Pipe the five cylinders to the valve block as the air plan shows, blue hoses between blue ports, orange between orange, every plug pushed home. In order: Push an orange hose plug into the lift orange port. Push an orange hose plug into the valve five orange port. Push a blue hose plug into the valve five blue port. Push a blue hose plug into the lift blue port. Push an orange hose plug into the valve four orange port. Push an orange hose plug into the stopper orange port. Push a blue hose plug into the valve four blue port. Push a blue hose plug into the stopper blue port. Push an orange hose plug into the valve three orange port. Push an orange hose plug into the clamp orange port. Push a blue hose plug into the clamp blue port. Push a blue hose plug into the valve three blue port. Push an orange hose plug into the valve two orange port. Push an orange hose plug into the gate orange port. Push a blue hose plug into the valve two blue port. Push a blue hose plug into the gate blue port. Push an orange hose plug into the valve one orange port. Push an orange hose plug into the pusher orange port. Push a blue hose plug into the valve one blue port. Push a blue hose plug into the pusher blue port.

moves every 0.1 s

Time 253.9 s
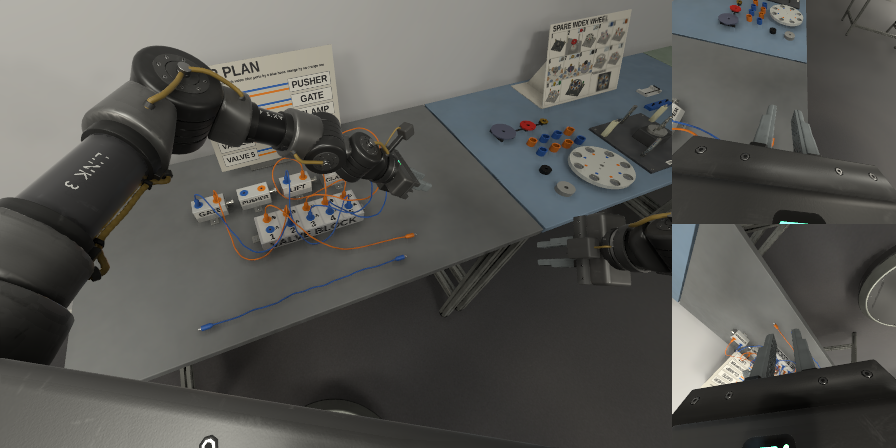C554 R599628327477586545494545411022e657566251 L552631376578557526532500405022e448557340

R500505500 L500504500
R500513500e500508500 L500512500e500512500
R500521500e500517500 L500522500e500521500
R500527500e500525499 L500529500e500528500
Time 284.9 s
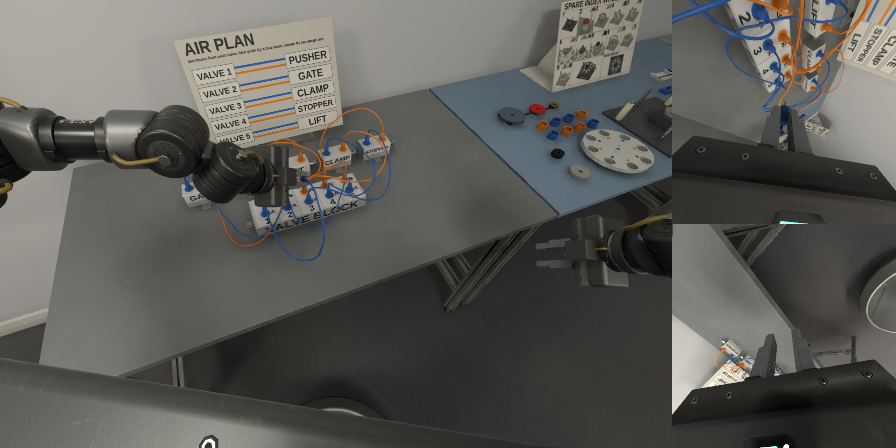C554 R599629327477586545494545411022e657566251 L480621370544566560494435576011e386560326

L449505528485461480500
L449506530487461480500
L449510531488461480500
L450512532490461480500e491503492
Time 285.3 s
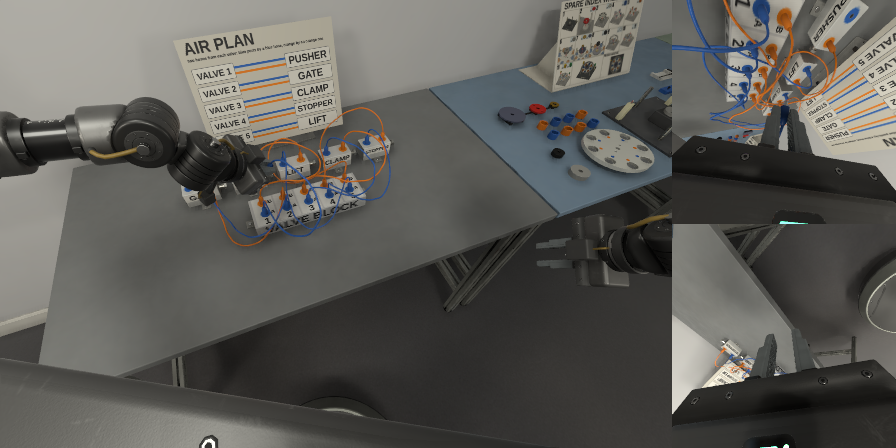C554 R599629327477586545494545411022e657566251 L459623382529569567439459568011e378561320

L452516534492461481500
L454520535493461481500
L457526536495461481500
L459530537497462482500
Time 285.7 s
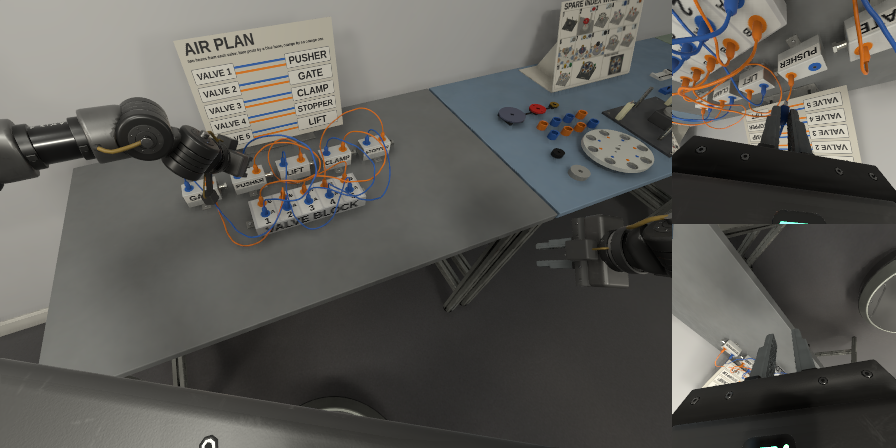C554 R599629327477586545494545411022e657566251 L443629394512570570408482534011e378565319

L467537533499471487500
L474540528500481491500e512520504
L485535518501491496500e510516503
L493526510
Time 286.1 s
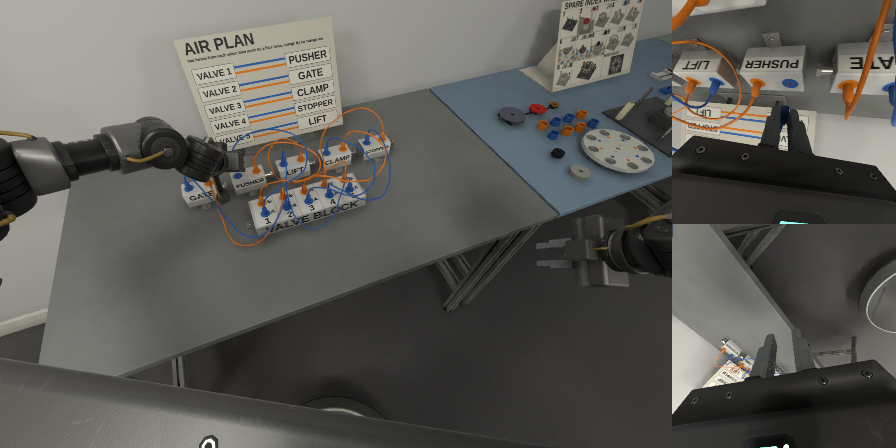C554 R599629327477586545494545411022e657566251 L430645407498571571400500498011e382573320

L500515502
L501505500500500500500
hold
L500500500
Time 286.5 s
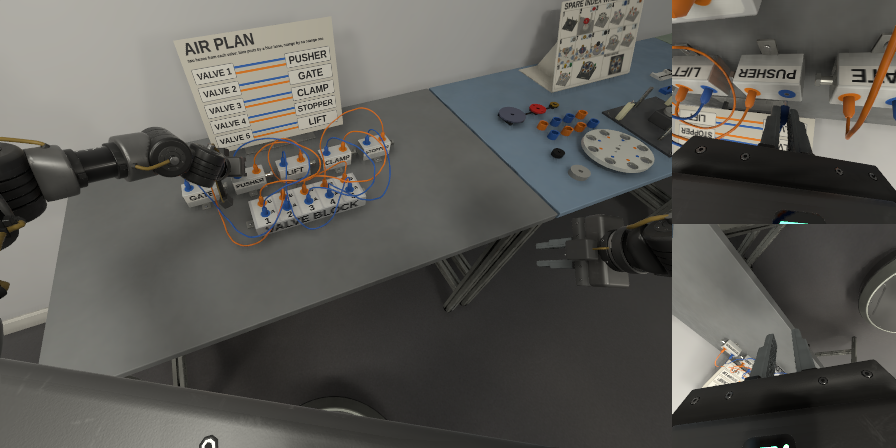C554 R599629327477586545494545411022e657566251 L429649408498571571400500497011e383575321

hold
hold
hold
hold
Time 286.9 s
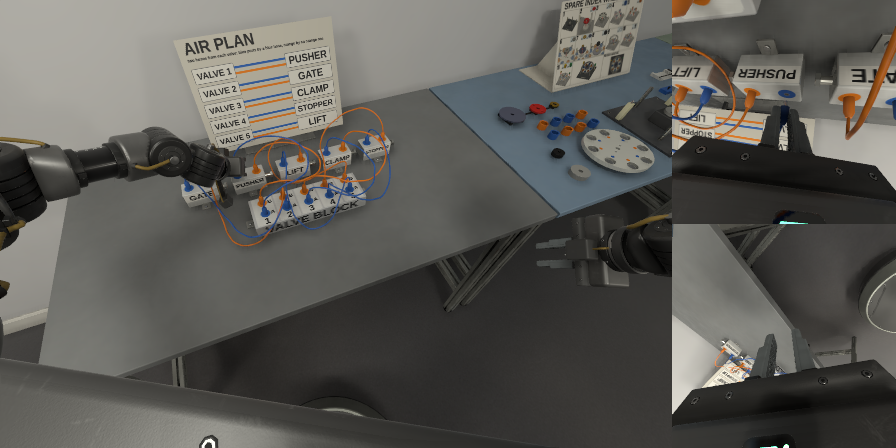C554 R599629327477586545494545411022e657566251 L429649408498571571400500497011e383575321

hold
L500501500
L500503499
L500505499
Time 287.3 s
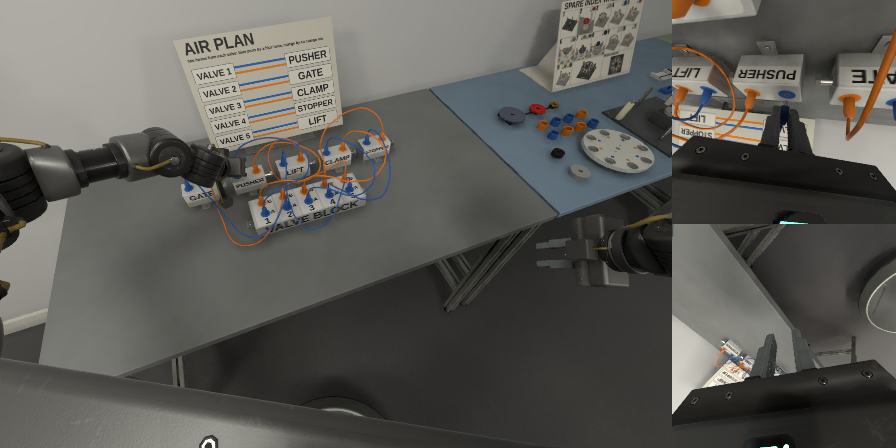C554 R599629327477586545494545411022e657566251 L429649408498571571400500497011e384576321

L500506499
L500506500
L500506500
L500506500
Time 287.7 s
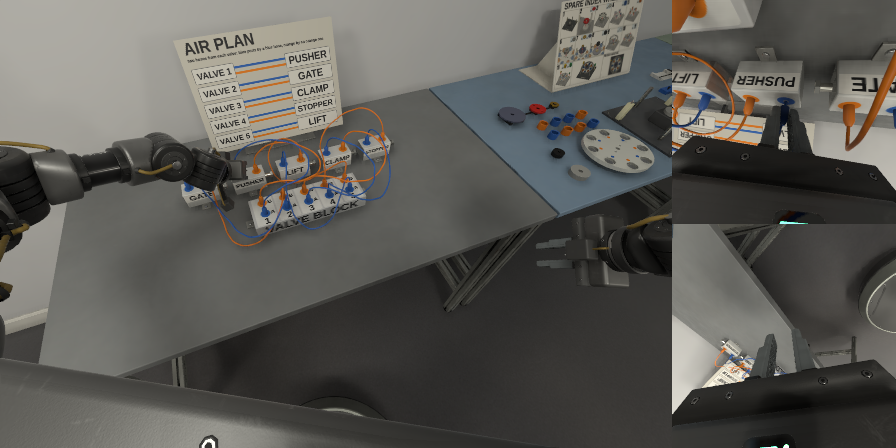C554 R599629327477586545494545411022e657566251 L429652407498571571400500498011e384577321

L500507500
L499508500
L499510500
L499511500
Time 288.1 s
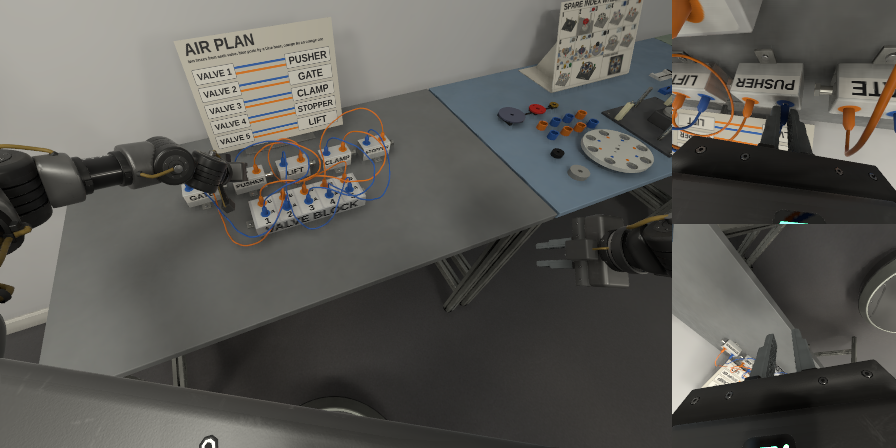C554 R599629327477586545494545411022e656566252 L429653408498570572400500497011e384578321

L499513500
L499513500
L499514500
L499516500
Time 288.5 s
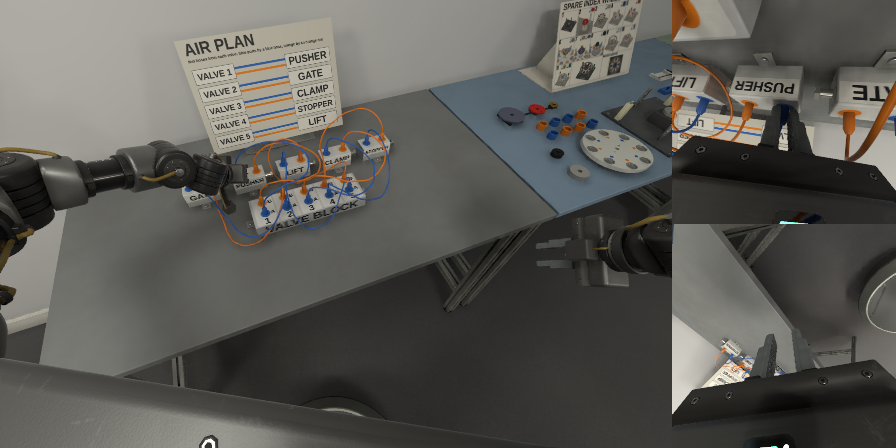C554 R599629327477586545494545411022e656566252 L429654408498569572400500497011e384579321

L499502501499500500500
hold
hold
L499502500499500500500
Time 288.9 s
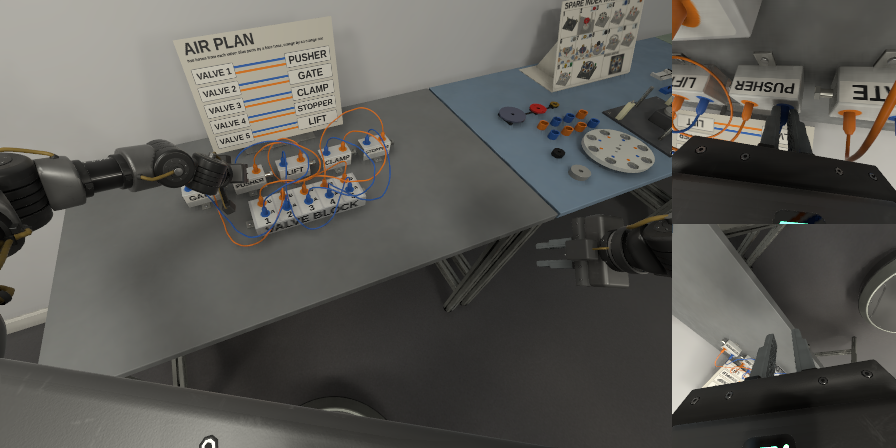C554 R599629327477586545494545411022e657566251 L430654407498570572400500497011e384579320

hold
hold
L500502500499500500515
L500502499498500500511
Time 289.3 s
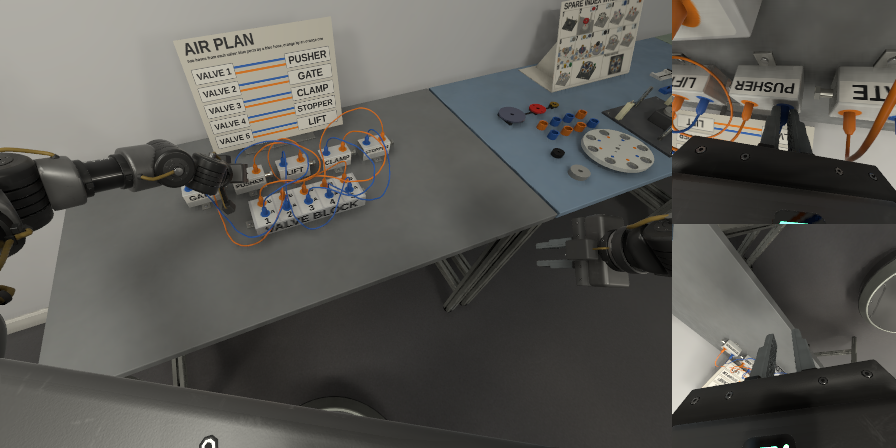C554 R599629327477586545494545411022e656566251 L429654408498570572400500497015e384579320

hold
L500499500
L500498498
L500491492
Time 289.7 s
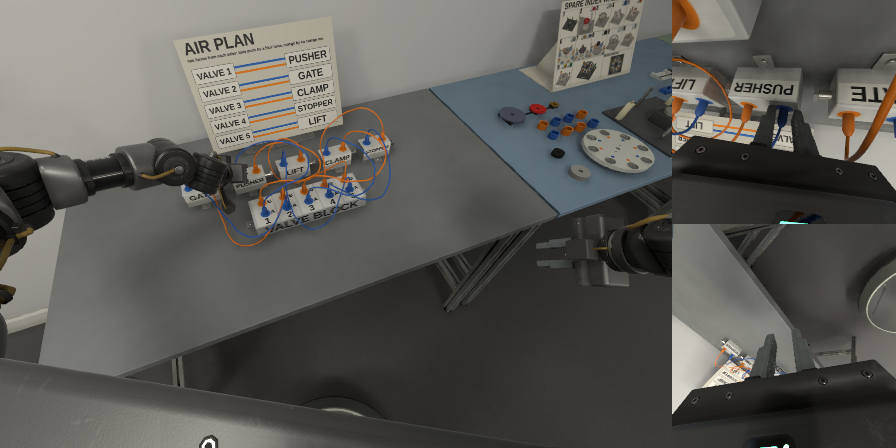C554 R599629327477586545494545411022e657566251 L429655407498571571400500497022e384579320

L500482483
L500469473
L501460465500501500500e476479488
L501453458498504499500e473472486
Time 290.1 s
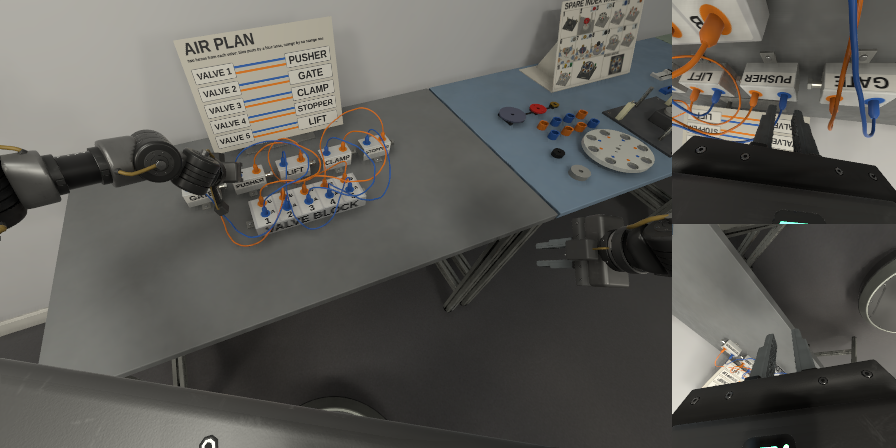C554 R599629327477586545494545411022e657566251 L430644397499571571400500498022e377574316

L501453453496508498500e472471482
L501461446492514497500e467473475
L501473440489520496500e467475468
L500487435487525497500
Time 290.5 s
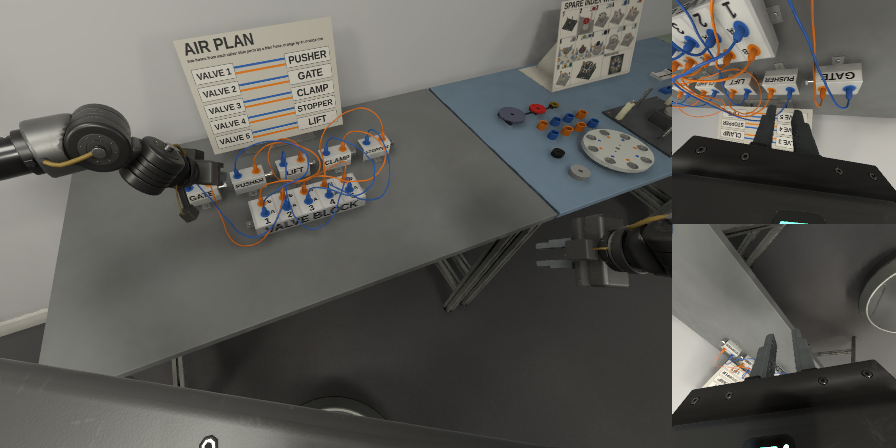C554 R599629327477586545494545411022e656566251 L430628377513576563401504515022e365563307

L500498436487526498540
L500506442488525499540
L500508453490521501540
L500507467493515501540
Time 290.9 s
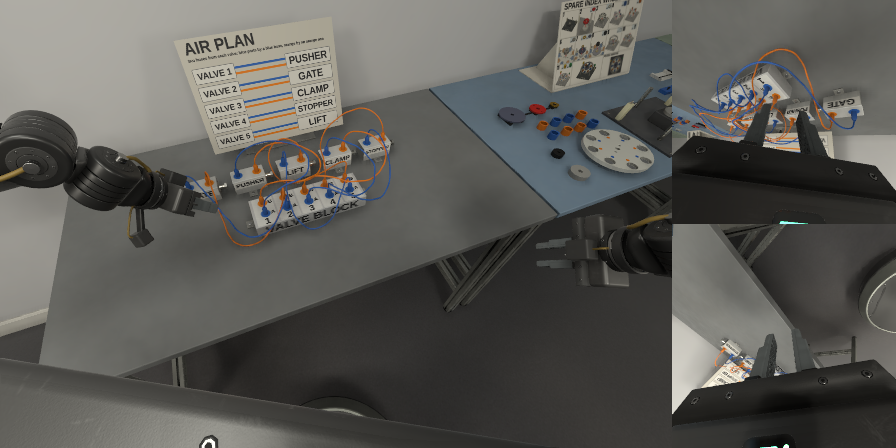C554 R599629327477586545494545411022e657566252 L430629355531584544411510545044e356560294

L500504479496509501533
L500502489498505501500
L500501496
hold
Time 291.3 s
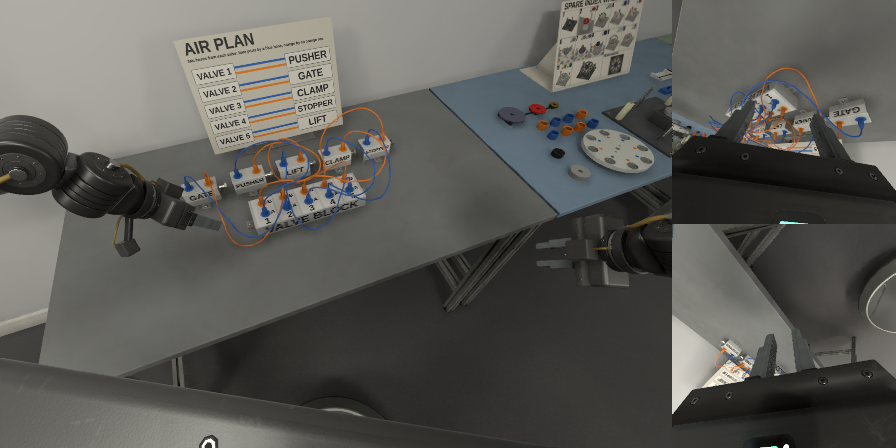C554 R599629327477586545494545411022e657566251 L430630349534586538415510552077e354559292

hold
hold
hold
hold
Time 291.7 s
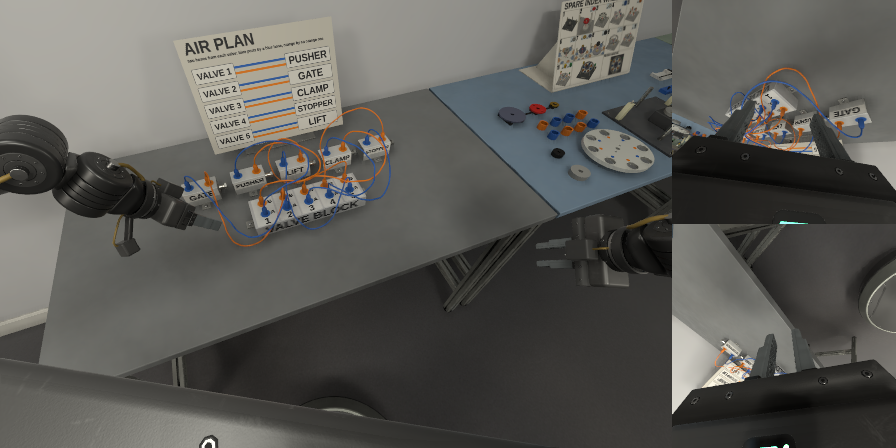C554 R599629327477586545494545411022e657566251 L430630349534586538415510552077e354559292

hold
hold
hold
hold
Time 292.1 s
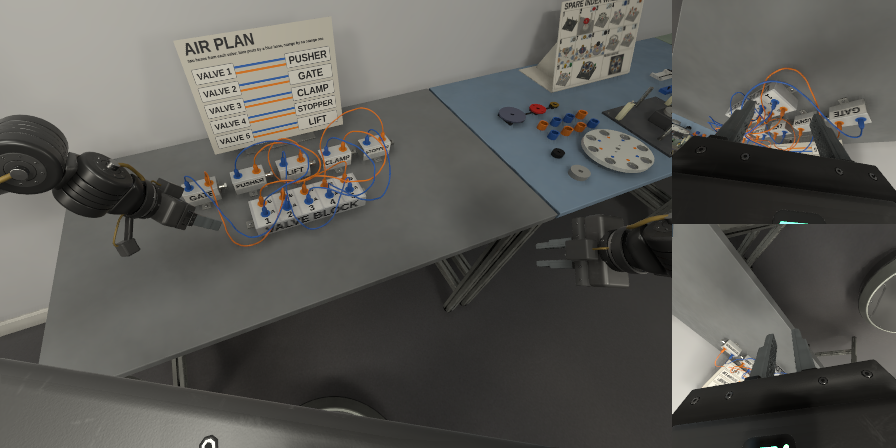C554 R599629327477586545494545411022e657566251 L430630349534586538415510552077e354559292

done
